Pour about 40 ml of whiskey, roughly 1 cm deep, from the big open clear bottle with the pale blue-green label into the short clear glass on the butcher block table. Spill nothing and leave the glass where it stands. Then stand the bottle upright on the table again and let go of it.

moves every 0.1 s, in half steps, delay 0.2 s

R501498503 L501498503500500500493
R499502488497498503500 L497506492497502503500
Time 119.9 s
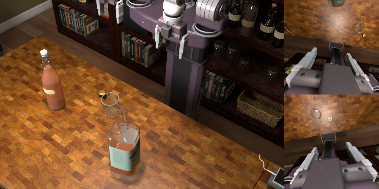C545 R465684554500600500421500561094e492591606 L525684493500600500421500561094e560592542

R498508466491494505500 L492520474490504507493
R494516438483488508500 L485538454482504512500
R489524416478486510500 L479554438476506515493
R491528402473484512500 L477564429470508517500
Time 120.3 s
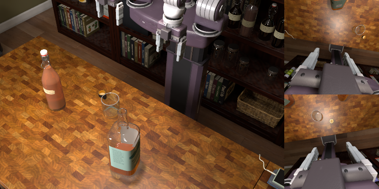C545 R464686549498600496419500559094e491591604 L524686490497600496422500563080e559592541

R497532398470484513500 L476568426466510518493
R503532400470484513500 L481568428464510517500
R504530403468486512500 L489570432462510516493
R503530409469486510500 L494570434460508515500
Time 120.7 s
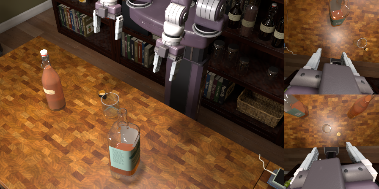C545 R463692529491597478413503549094e488593594 L518701475485596476426505567066e555596532

R503530414469486510500 L495570437461508513493
R503532418471488511500 L498568440462508512500
R505530419471488511500 L500566445460506511493
R511530422472488509500 L502566451459506508500
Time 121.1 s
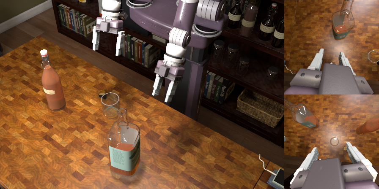C545 R463699509487590458408505539094e485598582 L517716461474585454429515569052e549604518

R511528426474488508500 L503564453459506508492
R509526430474490508500 L504562456460508506500
R509522434474492508500 L501560459461510505493
R511518446479492508500 L497550468465516504500
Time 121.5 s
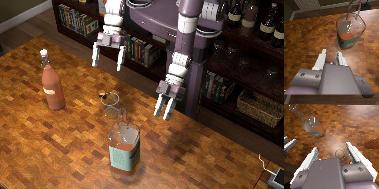C545 R464706493485580441405505531094e484605570 L517730449466567434431530566037e543621502

R510516458482494507500 L496540479470524504493
R511514470485494504500 L497528488476530505500
R509510475488496503500 L497522492481534504493
R507506479489496504500 L493516495482536505500
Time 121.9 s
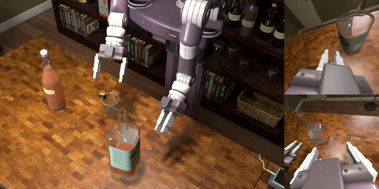C545 R466710481485570430403504526094e484612561 L516740443455550426439543567023e543640491

R506506481492496503500 L493516497484536506494
R505506483492496503500 L493514497486536507500
R504506482492496503500 L492514499486538507496
R503504484493492501500 L491514500487538505500
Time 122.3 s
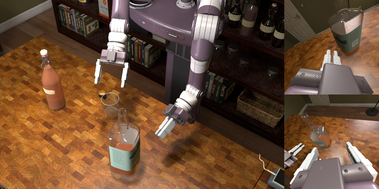C545 R468712476485565426403503522094e484616557 L515744441436540435455550574010e552651484

R506502487493490501500 L491512500489538506495
R506502487493486501500 L490510502490538509500
R506504487493482501500 L492508503490538509500
R506504485493480501500 L494508504490538509500
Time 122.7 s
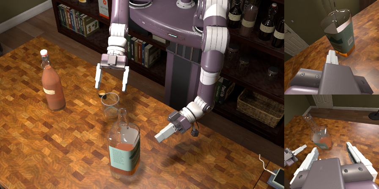C545 R469714472489561422401503516094e483619555 L513748440419532451473555579000e561660480

R507506484493478501500 L494510504489536510500
R509504484493476501500 L495512502491536511500
R511504485493476501500 L495510502491536511500
R512502483493474501500 L494508504490536513500
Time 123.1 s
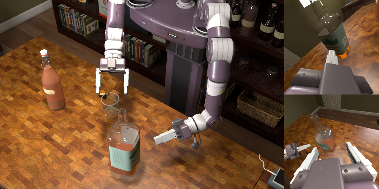C545 R471715468500558418400502501094e480623552 L511750440407522472491560580000e566670478

R510504483493472501500 L491510505492534514500
R507504484494472499500 L490510502491532516500
R505502483492474499500 L488510501490528517500
R505502485494480499500 L489510500492520518500
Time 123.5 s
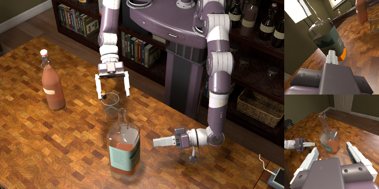C545 R473716464516554417402501482094e476627550 L510753440401512496505564576000e569684478

R506502487496488500500 L491506500494512515500
R503500493496494500500 L494500504495504511500
hold
R499496502
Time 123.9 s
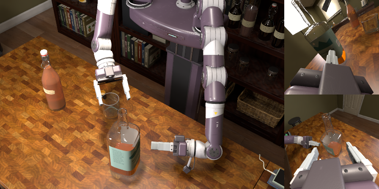C545 R474717460526551418405500470094e472632548 L508755439401502511509569572000e568705483

hold
hold
L498496504500500500500
hold
R499496506
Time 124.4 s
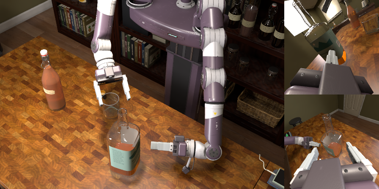C545 R474717460527550417405500469094e472633547 L508755439400500510507570571000e568708484

hold
R500496504
L500498504
hold
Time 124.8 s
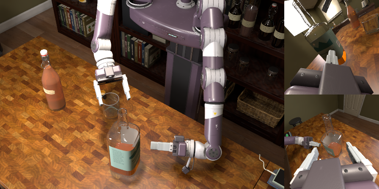C545 R474717460526550417405500469094e472632547 L507755439400500510507570571000e568708484

R499498502
R501498492493498497500
R504500482485496494497
R506502468477492492500
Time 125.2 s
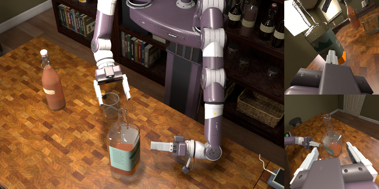C545 R474717460526550417405500469094e472632547 L508755439400500510507570571000e568709485

R509500456472492490494
R515500447468492488500
R519500443466490487497 L500496504
R521500444468490488500
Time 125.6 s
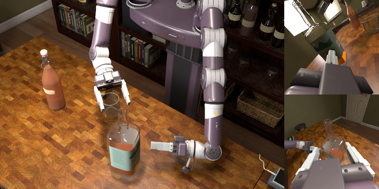C545 R475717454532539413406500465088e470642543 L508755439400500510507570571000e568709485

R520500445469492486496
R520498450473492488500
R519500458478494490497
R519498467485496494500
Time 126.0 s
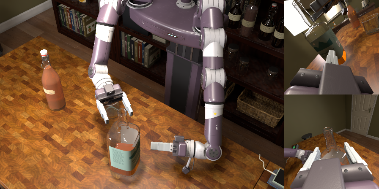C545 R480718439541513410409500458081e470661538 L508755439400500510507570571000e568709485

R518498473491500496497
R513496480
R510496487
R504498495
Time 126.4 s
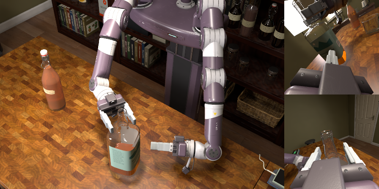C545 R484718431545501411411500455075e473676536 L508755439400500510507570571000e568709485

hold
hold
R500496504500500500460
R500496504500500500460
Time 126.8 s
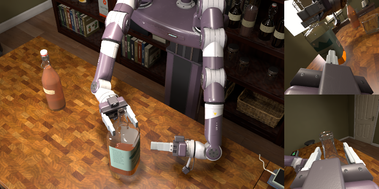C545 R485718429545500411411500455075e474679536 L508755439400500510507570571000e568709485

R500496504500500500460
R498498505500500500460
R498498505500500500490
R498498504501500498490
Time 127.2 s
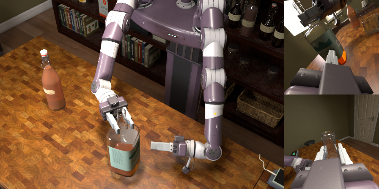C545 R485718429545500411411499455043e474679536 L508755439400500510507570571000e568709485

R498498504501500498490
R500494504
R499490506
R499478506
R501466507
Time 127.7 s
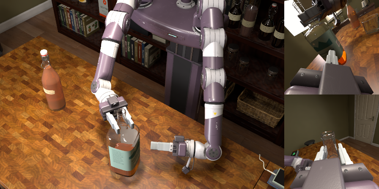C545 R485718429545500411411500455043e474679536 L508755439400500510507570571000e568709485

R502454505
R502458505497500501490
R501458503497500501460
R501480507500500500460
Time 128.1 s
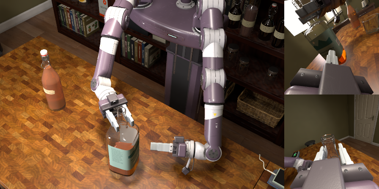C545 R485714429545501410410501455045e474673536 L507755439400500510507570571000e568708484

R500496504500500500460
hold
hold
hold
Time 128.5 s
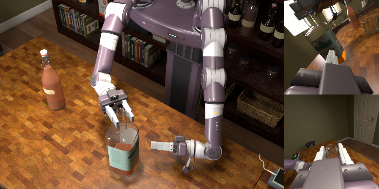C545 R485709429545500410410500455045e474670536 L508755439400500510507570571000e568709485

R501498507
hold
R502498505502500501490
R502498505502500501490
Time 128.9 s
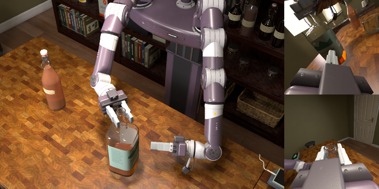C545 R485710429544499410410500456039e474670536 L508755439400500510507570571000e568709485

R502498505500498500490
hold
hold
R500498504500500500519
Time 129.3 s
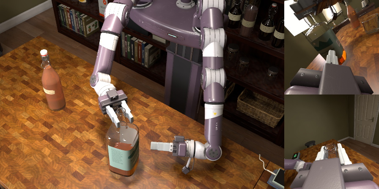C545 R485710429545500411411500455039e474669536 L508755439400500510507570571000e568709485

hold
hold
hold
hold
R498506504500502500500
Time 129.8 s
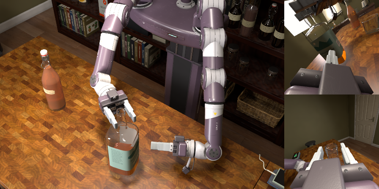C545 R485710429545500411411500455058e474670536 L508755439400500510507570571000e568709485

R498518504500504500500
R498528505
R496530505498504499500
R494526504
R498520505500504500500
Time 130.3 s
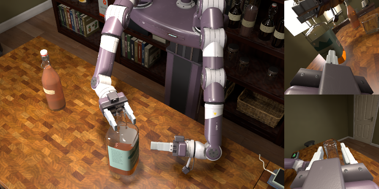C545 R485714429544501410410500456058e474673536 L508755439400500510507570571000e568709485

R498508505
hold
hold
R500496504500500500460
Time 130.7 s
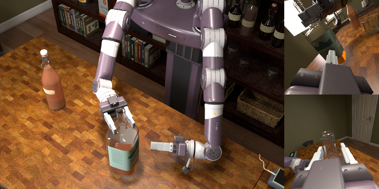C545 R484718429542500409409500458058e474677536 L508755439400500510507570571000e568709485

R500496504500500500460
R500498504500500500460
R498498504500500500490
R498498504500500500490
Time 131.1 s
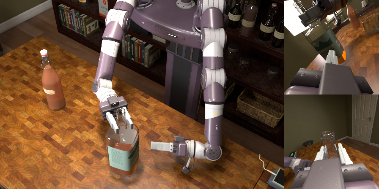C545 R484718429542500409409500458043e474677536 L508755439400500510507570571000e568709485

R498498504500500500490
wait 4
R498494504
R498488504
R499478502
R499466502
R501454503
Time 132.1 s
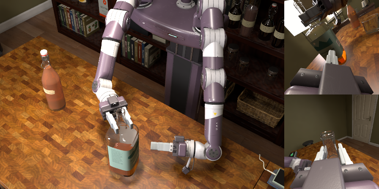C545 R484718429542501409409500458043e474677536 L508755439400500510507570571000e568709485

R502454505
R504458506
R502466505
hold
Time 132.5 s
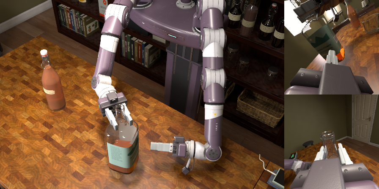C545 R484712428541501409409500459043e474670536 L508755439400500510507570571000e568708484

R500490504
hold
hold
hold
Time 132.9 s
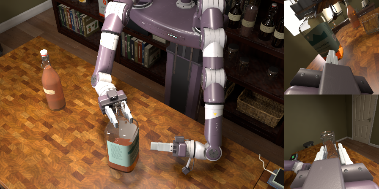C545 R484710428542500409409500458043e474668536 L508755439400500510507570571000e568708484

hold
R501490507
R502490510
hold
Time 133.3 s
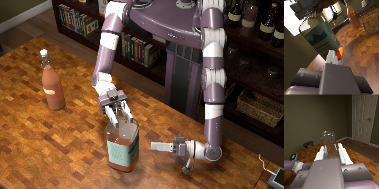C545 R484710428542500409409500458043e474668536 L508755439400500510507570571000e568708484

hold
hold
hold
R505482518500498500500
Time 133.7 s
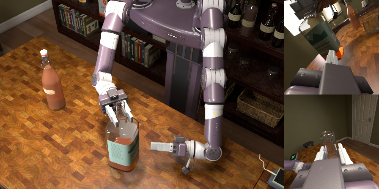C545 R484709429542500409409500458043e474667536 L508755439400500510507570571000e568708484

R510474531498494499500
R521474551498484499500
R529480568500474500500
R534484581499468502500
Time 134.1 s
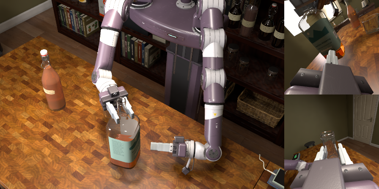C545 R486707432544500410410500456043e474663536 L508755439400500510507570571000e568708484

R538488587497466501500 L497494507
R535490583497470501500 L484494511
R531490573497476501500 L467494516
R524490563497484501500 L446494522
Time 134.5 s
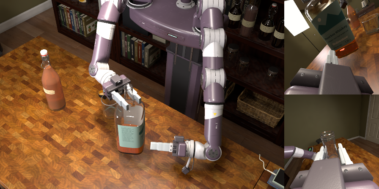C545 R493705448562500422422501438043e471655539 L507755439400500510507570571000e568708484

R517492551 L433494527
R510492533500496500500 L438496527
R504494515 L449496526
L462498522
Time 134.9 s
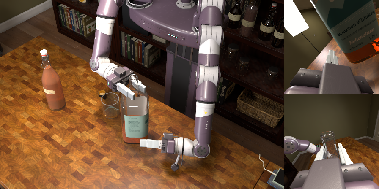C545 R497705459569500427427500431043e470649541 L495755443400500510507570571000e561704483

L470498519
L477498516
L485496515
hold
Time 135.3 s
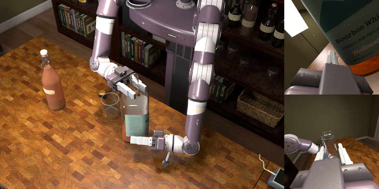C545 R497705460570500428428500430043e470649541 L487755446400500510507570571000e555701483

hold
L500496504
hold
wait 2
L501494507
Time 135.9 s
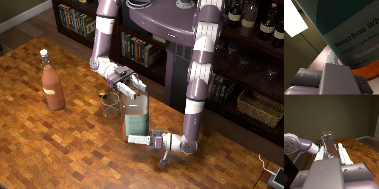C545 R497705460570500428428500430043e470649541 L486755447400500510507570571000e554700483

R498494504 L500492509
L500492509
hold
hold
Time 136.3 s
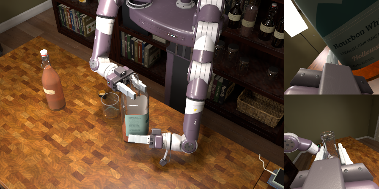C545 R497705460570500428428500430043e470649541 L486755448400500510507570571000e554700483

hold
R502488501502502501500 L500494509504502500500
R503484497507504499500 L501492513509504500500
R505478493512506499500 L502488521514506498500
R505476493516508498500 L506486527519510497500
